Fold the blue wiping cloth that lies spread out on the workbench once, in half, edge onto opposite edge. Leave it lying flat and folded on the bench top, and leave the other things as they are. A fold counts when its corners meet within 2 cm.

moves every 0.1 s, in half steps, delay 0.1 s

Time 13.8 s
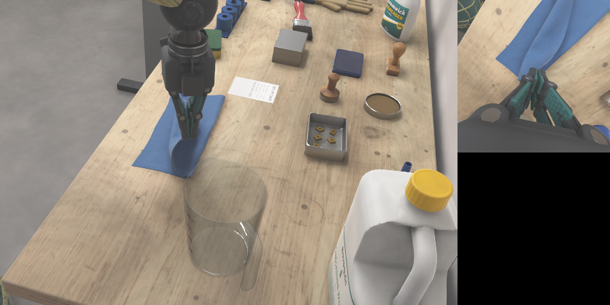C542 R491642424501600500597499525002e393517408

hold
hold
hold
hold
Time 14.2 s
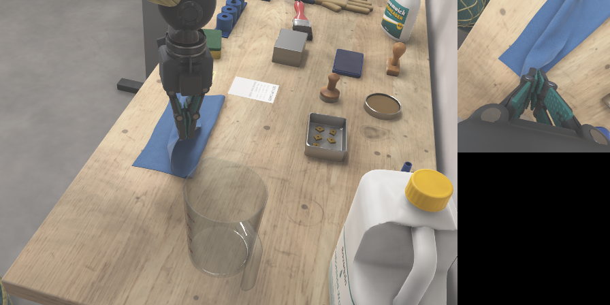C542 R491642424500600500597500525002e393517408

hold
hold
hold
hold
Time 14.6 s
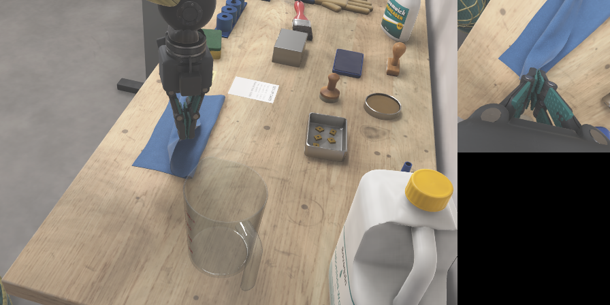C542 R491642424500600500597500525002e393517408

hold
hold
hold
hold
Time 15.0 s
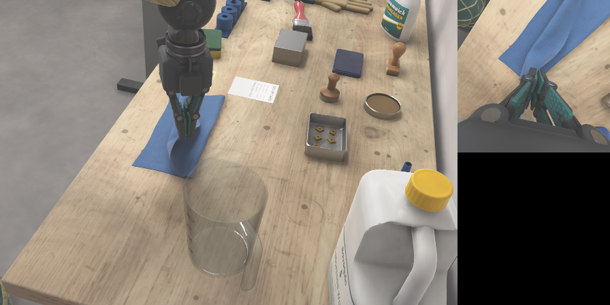C542 R491642424500600500597500525002e393517408

hold
hold
hold
hold
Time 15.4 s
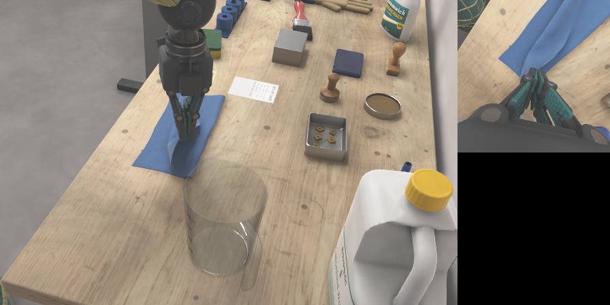C542 R491642424500600500597500525002e393517408

hold
hold
hold
hold
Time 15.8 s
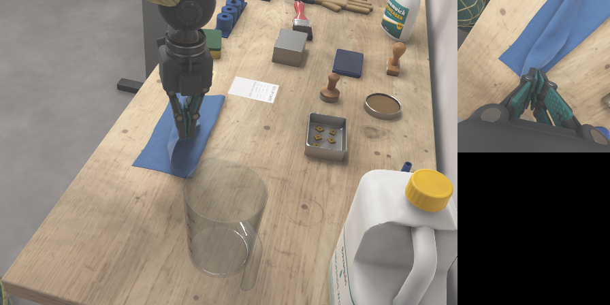C542 R491642424500600500597500525002e393517408

hold
hold
hold
hold
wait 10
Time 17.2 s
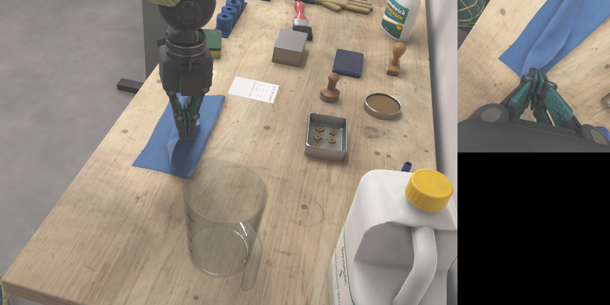C542 R491642424500600500597500525002e393517408

hold
hold
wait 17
R484502496504496491500
R469506492505490480500
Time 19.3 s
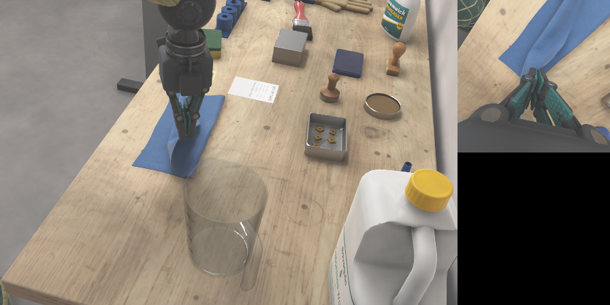C542 R491643424501600500597499525002e393517408

R457510486509486473500
R453518485510484468500
R455530485510484468500
R457534486513484470500
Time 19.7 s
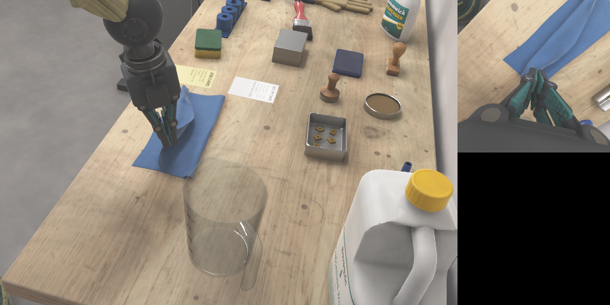C542 R482646421521597508591477535002e383511399

R460536488515484469500
R462536487515484471500
R468532488514486474500
R475526492511488479500
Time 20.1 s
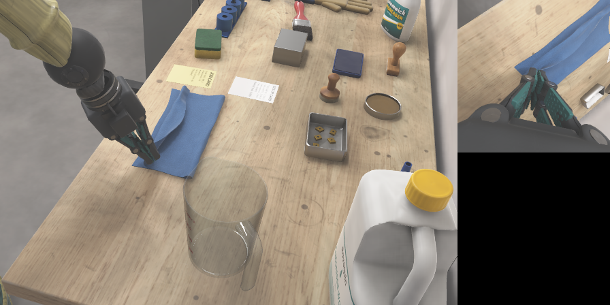C542 R474654418541589521579454541002e379510381

R482518494508490483500
R487512497507492488500
hold
R498502499
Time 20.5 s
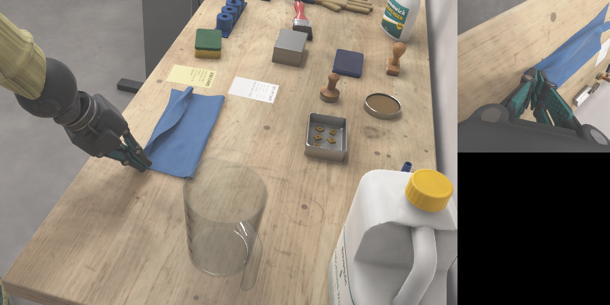C542 R470658417549582530570443543002e380513366

hold
hold
hold
hold
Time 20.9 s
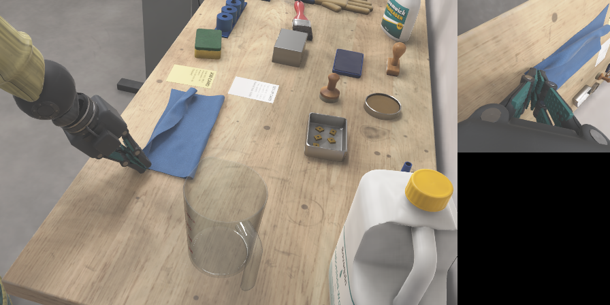C542 R470658417549582530570443543002e381513366

hold
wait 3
R503496503500500500512
R505494505
hold
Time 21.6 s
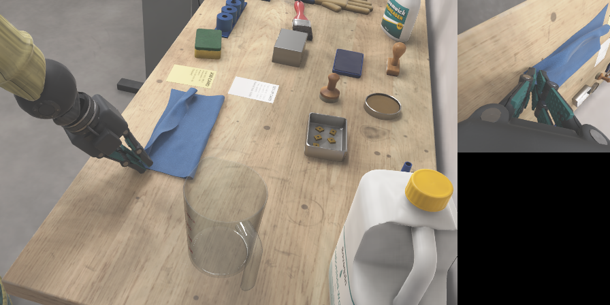C542 R471658417549582530570443543013e381513366

R501498502
hold
hold
Re500498508
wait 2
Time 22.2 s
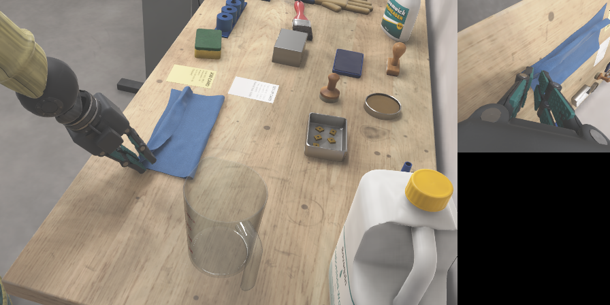C542 R471657417549582530570443543014e380513367

hold
Re499498511
hold
hold
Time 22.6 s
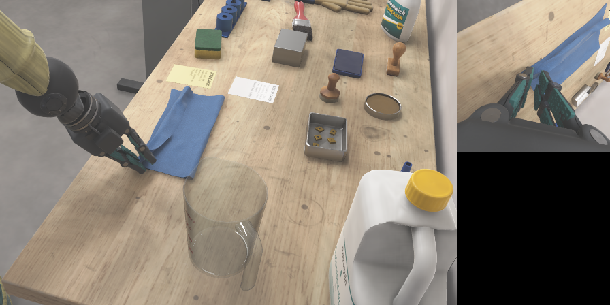C542 R471657417549582530570443543014e380512368

hold
Re499496511
hold
hold
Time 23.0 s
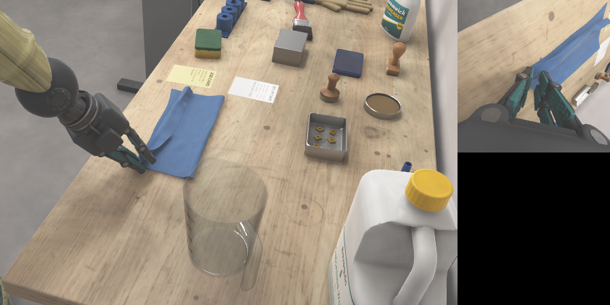C542 R471657417549582530570443543014e380512369

Re499498511
hold
Re500496515
hold
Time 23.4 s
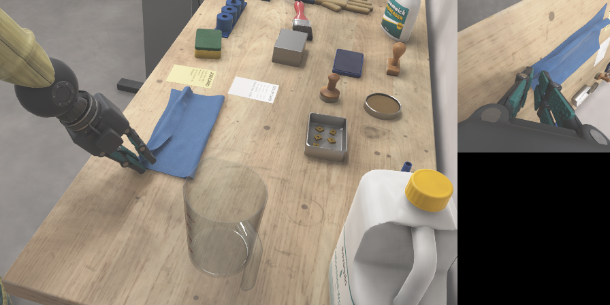C542 R471657417549582530570443543014e380512371

Re498496517
hold
Re497496521
hold
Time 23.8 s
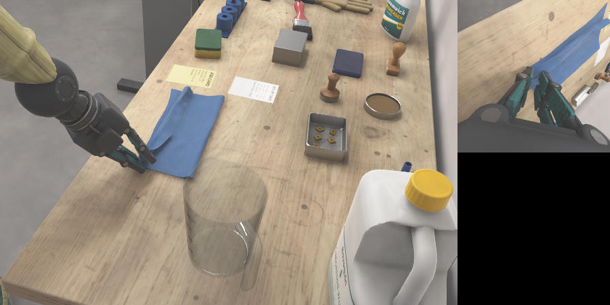C542 R471657418549582530570443543014e380511376

Re497496530
Re496494540
Re497494544
Re497494550
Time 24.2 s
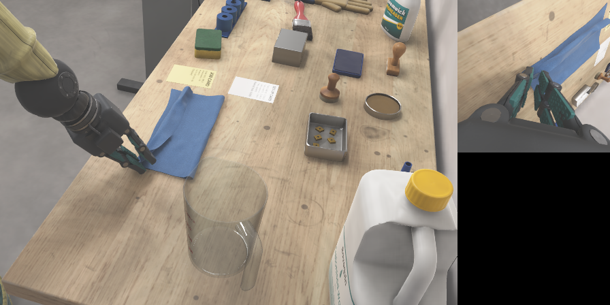C542 R471657417549582530570443543014e379510381

Re495496559
Re495498567
Re495498576
Re494502582
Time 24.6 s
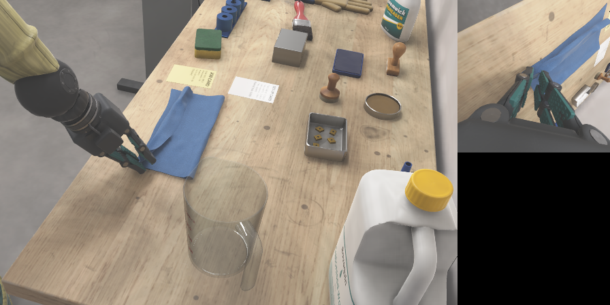C542 R471657417549582530570443543014e378509397

Re495506586
Re496508588
R498500501e498512589
Re497518592
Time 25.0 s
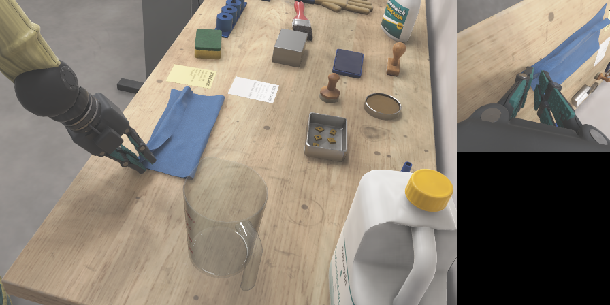C542 R471657417549582530570443543014e377511416

Re498522589
R498492501500500500514e492518572
R493474496e473500532
R493460496499500502537e459490517
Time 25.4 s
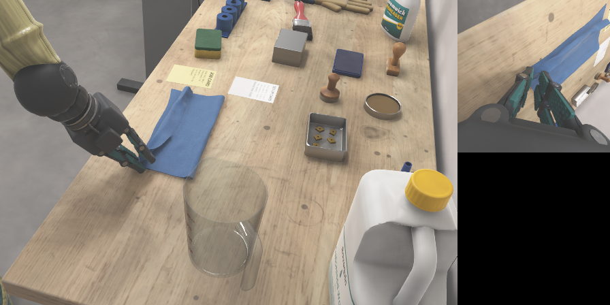C542 R471656417549582530570443543020e374513430

R499452502493500514500e456500546
R504458509489500520500e465508557
R504478507491500513500e481498515
Re494486470
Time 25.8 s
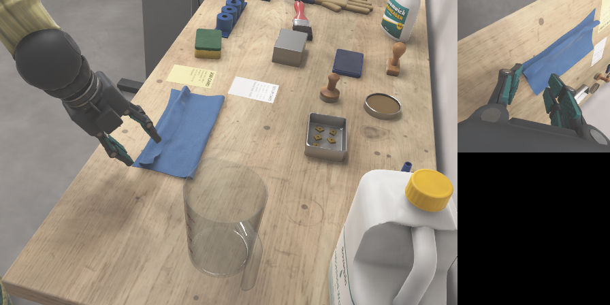C542 R470647418542587526574451545051e367513437

Re500482451
R503496503499500502529e498488468
R509474518491500513500e488508534
R514456523485500522500e484528591
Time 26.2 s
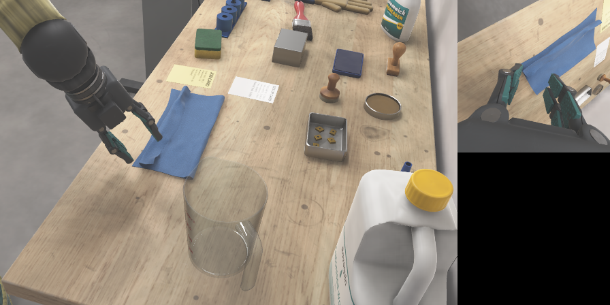C542 R471647418540588525575453546058e366511430

R509468518488500518500e491518554
Re500494484
Re502480446
R501498498e501480440
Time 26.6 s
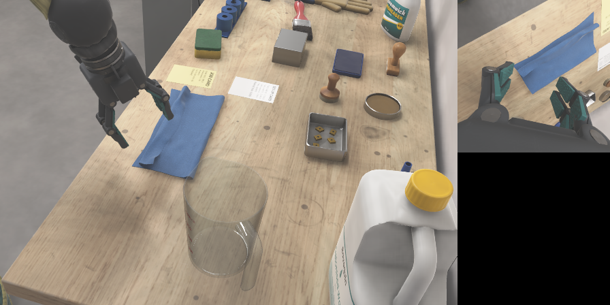C542 R473641422530594518580465549080e364513439

Re501482442
R504490509497500505530e503494481
R519470524490502517500e505522561
R531456548482500527531e515546612
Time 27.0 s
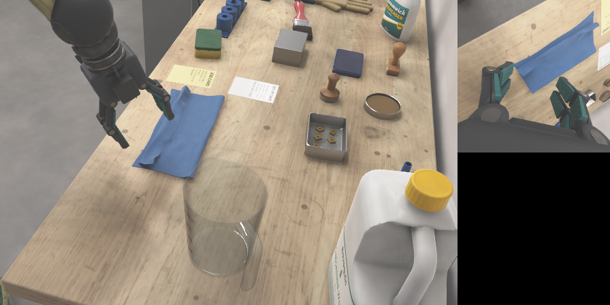C542 R474639422527595517581468550086e365511434

R539452564479500532500e530550600
R540458560481500532500e542538551
R534470545486500524500e542526520
R526480535489500515500e533520514
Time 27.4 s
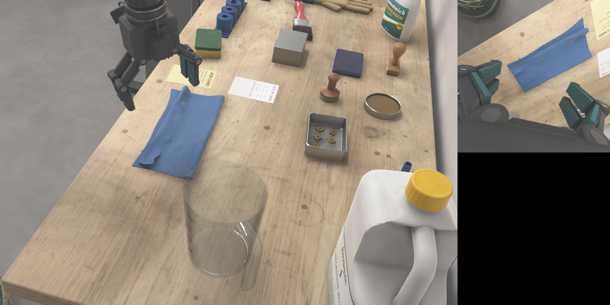C542 R482629434505600503585494552112e372520448

R512490522496500507500
hold
hold
hold
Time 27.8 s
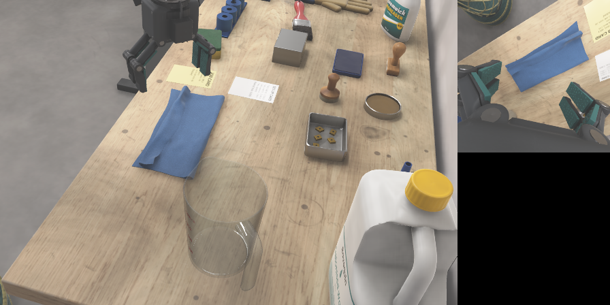C542 R484627438500600500585500552112e375521449

R498502492500508500489
R497506482500518500468
R497514472500526500500
R498522468500530500460e511502495
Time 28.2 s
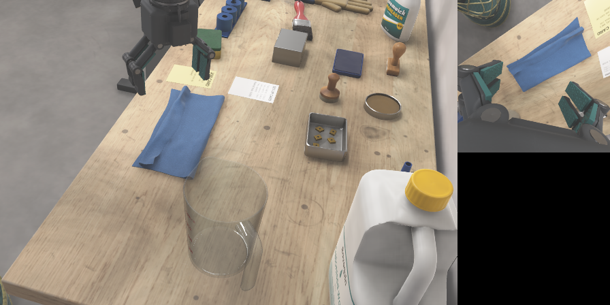C542 R484628436500600500589500546102e375522450

R498530468499534498478e514502492
R498534469499534498473e516510506
R498538476500534500500e519518516
R499540480500534500470e521518515
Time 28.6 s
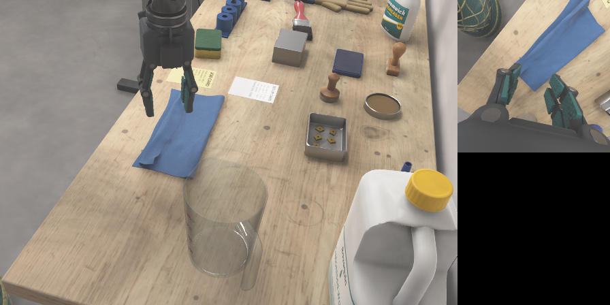C542 R484635428500600500598500520039e379524451

R497544480498534501500e522514505
R497546482498534501474e522514505
R498548486500534500500
R499548490499534498500
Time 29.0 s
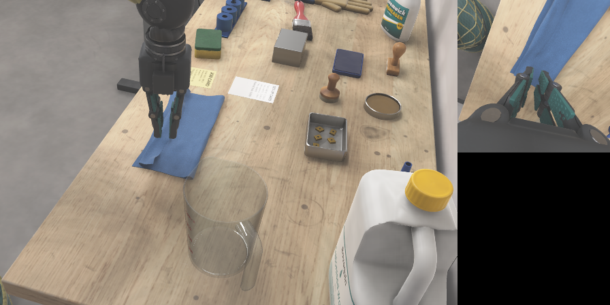C542 R483644424500600500600500497005e383526452

R498544492499526498500
R495540495500516500500
R498534499500508500500e515510502
R496528501e510506499
